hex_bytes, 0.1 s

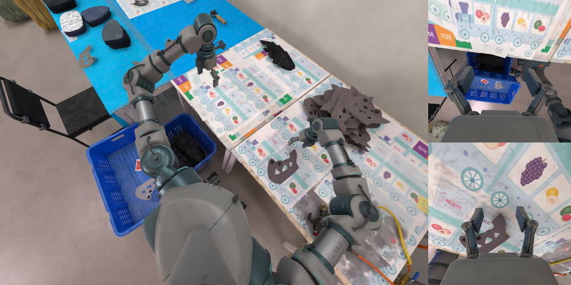R 457 742 273, 1 100 0, 98 -1 -21, 66. L -31 530 527, 0 100 0, 69 0 -73, 96. Base. Head 47 69. Camera 1530, 0 93 36, 100 0 0

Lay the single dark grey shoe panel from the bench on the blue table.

80080080080080080050B800800800800800800000800800800800800
